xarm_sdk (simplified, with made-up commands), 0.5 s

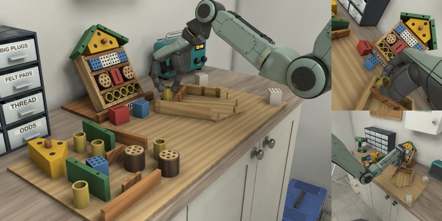R 685 10 95, 0 0 -100, 92 40 0, 21, tips 20 35 148, 31 74 150, 7 76 149, -14 51 68. Base. Camera 4 805 469, 60 -69 -40, -76 -65 0
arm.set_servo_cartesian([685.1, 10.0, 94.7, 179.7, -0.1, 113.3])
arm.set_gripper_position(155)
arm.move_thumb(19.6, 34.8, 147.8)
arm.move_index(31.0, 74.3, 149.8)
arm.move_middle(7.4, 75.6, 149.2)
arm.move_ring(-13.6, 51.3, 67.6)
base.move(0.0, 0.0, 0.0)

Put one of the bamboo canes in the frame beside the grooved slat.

arm.set_servo_cartesian([684.2, 11.4, 81.1, 179.7, 0.0, 113.3])
arm.set_gripper_position(46)
arm.move_thumb(20.1, 53.8, 141.9)
arm.move_index(29.3, 64.3, 146.7)
arm.move_middle(7.5, 66.2, 145.4)
arm.move_ring(-13.6, 50.5, 68.3)
